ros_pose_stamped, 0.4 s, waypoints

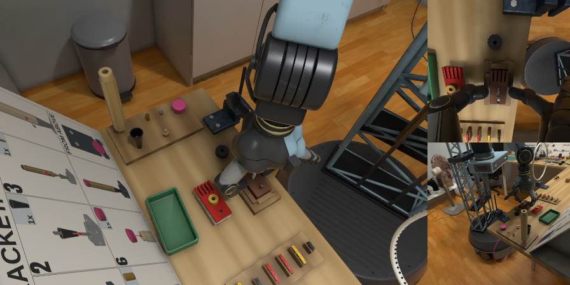R 442 -285 30, 0 0 -100, -93 37 0, 36, tips 0 -31 158, 30 125 157, 0 29 161, -30 125 157. Camera 744 -207 578, -49 -28 -83, -58 81 7
pose: {position: {x: 0.4419, y: -0.2854, z: 0.0298}, orientation: {x: 0.561, y: -0.828, z: 0.000, w: 0.003}}
gripper: {position: 0.0365}
thumb: {thumb_x: 0.0000, thumb_y: -0.0312, thumb_z: 0.1580}
index: {index_x: 0.0303, index_y: 0.1247, index_z: 0.1570}
middle: {middle_x: 0.0000, middle_y: 0.0286, middle_z: 0.1605}
ring: {ring_x: -0.0303, ring_y: 0.1251, ring_z: 0.1565}

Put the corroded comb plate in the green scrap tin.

pose: {position: {x: 0.4415, y: -0.2855, z: 0.0298}, orientation: {x: 0.561, y: -0.828, z: 0.001, w: 0.003}}
gripper: {position: 0.0216}
thumb: {thumb_x: 0.0000, thumb_y: -0.0231, thumb_z: 0.1581}
index: {index_x: 0.0303, index_y: 0.1242, index_z: 0.1567}
middle: {middle_x: 0.0000, middle_y: 0.0194, middle_z: 0.1605}
ring: {ring_x: -0.0303, ring_y: 0.1250, ring_z: 0.1566}
